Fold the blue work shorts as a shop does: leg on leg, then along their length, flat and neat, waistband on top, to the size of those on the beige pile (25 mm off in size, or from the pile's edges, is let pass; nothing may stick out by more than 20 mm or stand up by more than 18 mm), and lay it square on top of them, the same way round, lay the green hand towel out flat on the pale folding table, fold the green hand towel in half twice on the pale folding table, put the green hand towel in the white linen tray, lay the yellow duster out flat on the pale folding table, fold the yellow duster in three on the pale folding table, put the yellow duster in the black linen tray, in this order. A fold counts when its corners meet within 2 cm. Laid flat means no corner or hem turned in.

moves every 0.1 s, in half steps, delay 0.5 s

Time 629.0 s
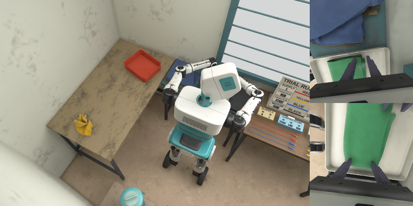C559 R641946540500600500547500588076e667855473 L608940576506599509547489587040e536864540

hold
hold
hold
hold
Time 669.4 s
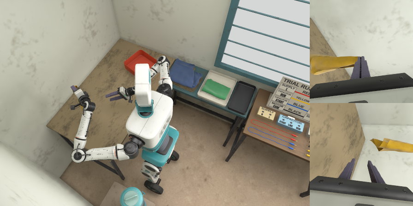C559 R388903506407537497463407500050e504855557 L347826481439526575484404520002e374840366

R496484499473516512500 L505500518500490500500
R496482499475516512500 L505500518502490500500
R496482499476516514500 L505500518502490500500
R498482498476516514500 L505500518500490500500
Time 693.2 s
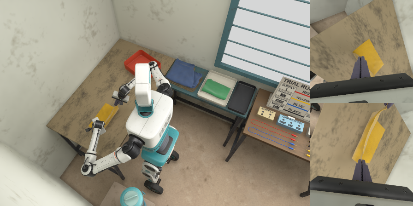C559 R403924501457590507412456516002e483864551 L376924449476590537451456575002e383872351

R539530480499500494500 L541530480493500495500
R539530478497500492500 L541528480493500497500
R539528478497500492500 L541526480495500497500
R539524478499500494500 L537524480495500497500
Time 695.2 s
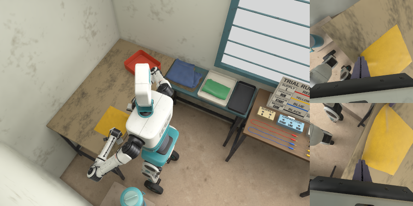C559 R434944484473596504405472517002e488876548 L407944432486596524447473580002e389882347

R502508500500490500514 L502510498500504500514
R504504499500492500513 L502504498500506500513
R504500499500492498528 L501500496498506498528
R504498499500494498500 L501496496498504498500
R504496501500494498536 L501496496498504498522
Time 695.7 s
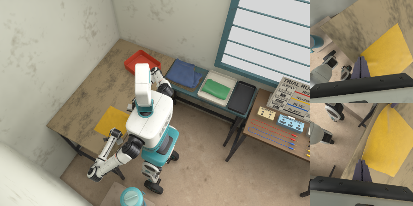C559 R435946484473596503405472512002e489876548 L407946432486596524449472581002e390882346

R508492501499490496500 L503494495496506499500
R510490501499484494531 L505490493495508497515
R508488501501484492500e493478507 L505486493495510497500
R506484499501484492500 L503484493493510497500
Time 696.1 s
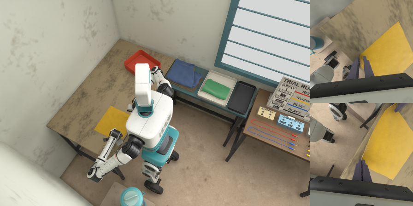C559 R435947484473596501404473507015e490875548 L408946431488596524452474583015e390881346

R504482499501482490500 L501482496489512496500
R502480500502480488496 L502482500487512496496
R498478500502480486500 L500478502487514496500
R496476499502480486494 L498476502487514494494
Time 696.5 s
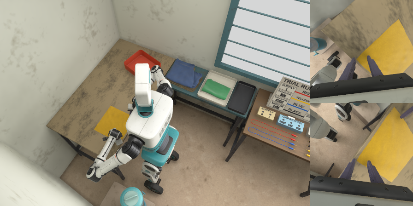C559 R437945484477597499403477497046e490872550 L409944430491597521456477587046e389880346

R494474499502480488504 L499474506487514494504
R494474499502482488500 L497474509487512496500
R494482499503490491500 L499482504493508497500
L498494502498502498500
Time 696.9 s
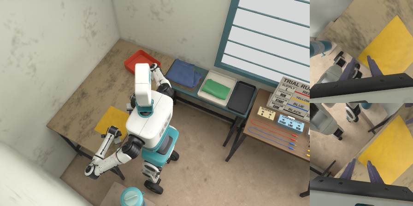C559 R438940484486599497402486483046e485868550 L409940429495599513464486592046e386877351

R500500500500500500500
hold
hold
hold
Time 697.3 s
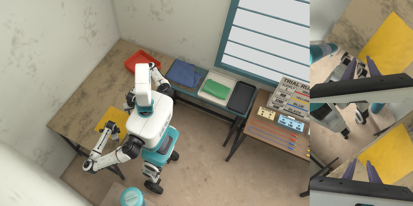C559 R437935483495600498404495471040e479865549 L409934431500600506472495596040e382875358

R502520500500500500503 L504520497500500500503
R502540500502500498496 L506540497498500500496
R504544499 L506544497
R504538497500500498494 L506538497498500500491
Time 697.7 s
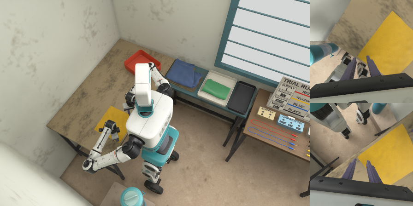C559 R437935483495600498404495471040e479864549 L408934431500600505472495596040e382875358

R502532500 L504532497
R502526500500500498500 L502526500498500498500
R500520500 L500520500
R500518500 L500518500
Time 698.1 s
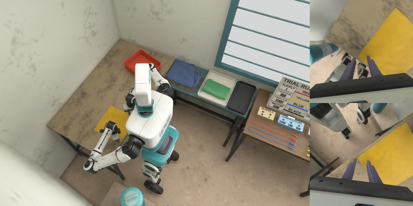C559 R437942483496600498404496471043e479868548 L409941430500600504472496596043e384878358

R500514500 L500514500
R500510500 L500512500
R500508500 L500508500
R500506500 L500506500
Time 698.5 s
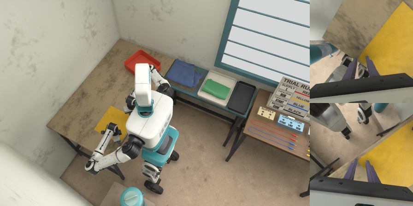C559 R437948483498600498404497471034e479870547 L410947430501600503472498596034e385880358

hold
hold
R498502498500500500495 L498502502500500500495
R495502497500500500491 L499502506500500500490
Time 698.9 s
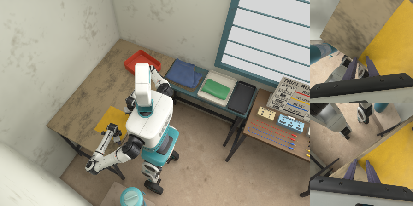C559 R438950483498600498404497471034e480871547 L410950430501600503472497596034e386881358

R493502497 L497502509
R491502497500500500486 L497502507500500500495
R494504499 L497502507
R494504499500500500495 L497502507500500500495
L497502507
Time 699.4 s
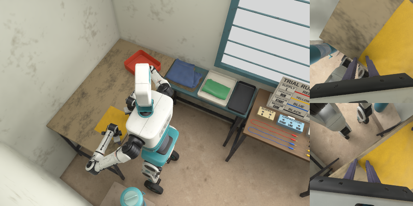C559 R437950483497600498404497471034e479872547 L410950431500600503472497596025e386881358

R496504501500500498496 L499502504500500500496
R496504501 L499502504
R496504501502500500497 L499502504500500500497
hold
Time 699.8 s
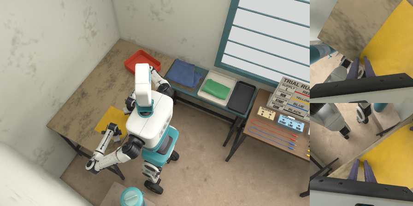C559 R435950482497600498404496471014e478872546 L409950432500600503472497596014e385881359

R498504500500500500504 L500502500500500498504
hold
R498504500500500500495 L500504502500500500497
L498502502500500500497
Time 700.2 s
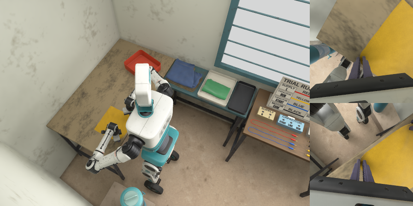C559 R435950482497600498404497471005e477872546 L409950433500600504472497596006e385881360

R498504500500500500497
hold
L500502500498500500505
R500504502500500500505
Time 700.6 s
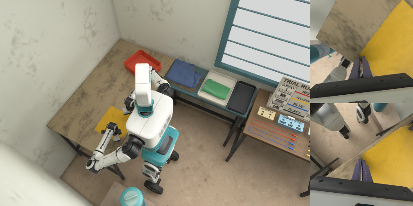C559 R435950482497600498405497470008e477872546 L409950433501600504472497596009e385881360

R500504502500500500495 L500502500500500500495
hold
hold
R498504502
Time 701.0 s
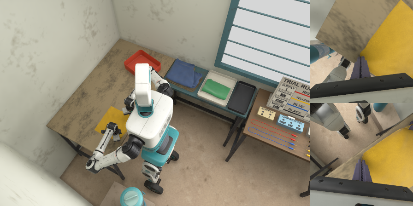C559 R434950482497600498405497470003e477872546 L409950433501600503472497596004e385881360

hold
hold
hold
hold
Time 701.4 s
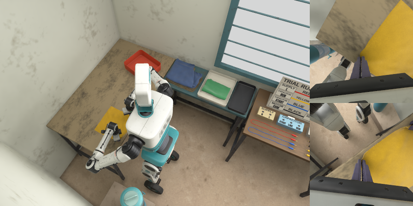C559 R434950482497600498405496470002e477872546 L409950433501600503472497596004e385881360

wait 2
R498492502502510498500 L496492501498492500500
R498482502501518496500 L494482501496484499500
R496476501501522496500 L492476503496480499500
R496476503501522496500 L490474503498478498500
R493476505500524498500 L490474503498476500500
R489476508500526498500 L489476506498474500500
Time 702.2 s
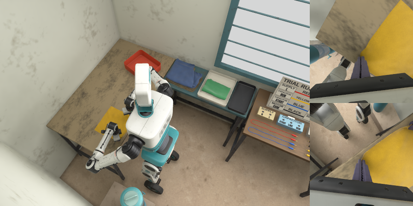C559 R434950482497600498405497470002e477872546 L409950433501600503472497596002e385881360

R487476508500528500500 L487476506500472500500
R485478510500528500500 L485478508500472500500
R483480511500528500500 L483480509500472500500
R483484511502528500500e492488501 L483482511500472500500
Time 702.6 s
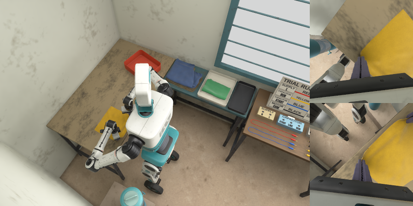C559 R433945483500600499401500487002e475871545 L407944434501600501456500590002e384880362

R483486511502526500500 L481486509500474500500
R483490509500526500500 L481490509500474500500
R481490511500526500500 L481490511500472500500
R481490511500526500500 L481490511498472500500
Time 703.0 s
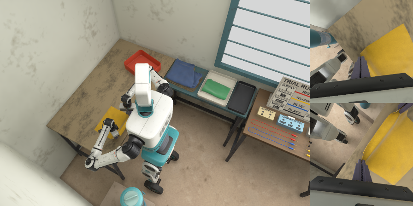C559 R430940485500600499400500508002e475869546 L404939436501600501439500579002e384879364

R479492511500526500500 L481492509498474500500
R479494511500526500500 L479494509500474502500
R479494511500526500500 L479496511500474502500
R481496509500526500500 L479498511500474500500
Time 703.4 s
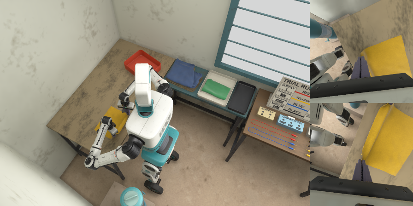C559 R426937487500600500404500528002e474868546 L400936438501600501424500565002e383879365

R481500509500526500500 L479500511500474500500
R481502511500528500500 L481502509500474500500
R481504511500528500500 L481504509500474500500
R481506511500526502500 L481506511500474500500
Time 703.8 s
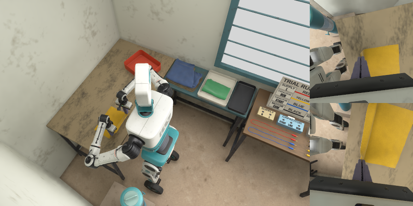C559 R422935489500600499411500546002e473868545 L396934440500600501412500548002e383879367

R479508511502526502500 L481508511500474502500
R479508509500526500500 L481508511500474502500
R481508509500526500500 L481508509502474500500
R483508509500526500500 L483508509502474500500
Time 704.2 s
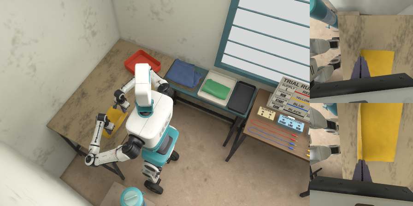C559 R418935492500600499423500563002e472868545 L392935442501600501405500530002e383880369

R485510508500526500500 L485510508500472500500
R485512508500526500500 L485512508500474500500
R487514508500526502500 L485516508500474500500
R487516508500526502500 L487518506500474502500
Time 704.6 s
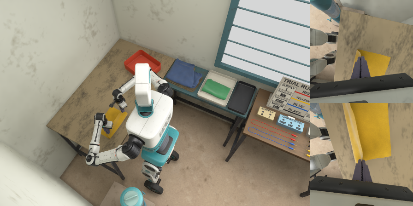C559 R413937494500600499437500577002e470870543 L388936445500600501401500511002e384881371

R489520508500526500500 L489518506500474502500
R489518508500524500500 L489516506500476500500
R492512503500514500500 L495512505500486500500
R498504500500506500500 L498504502
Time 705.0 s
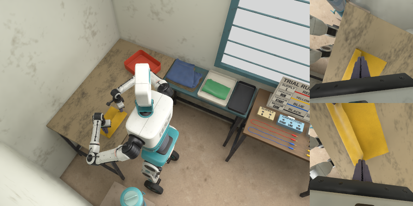C559 R410939496500600500453500588002e470871542 L384939447500600501400500491002e385883372

hold
L500498500500500500500
hold
hold
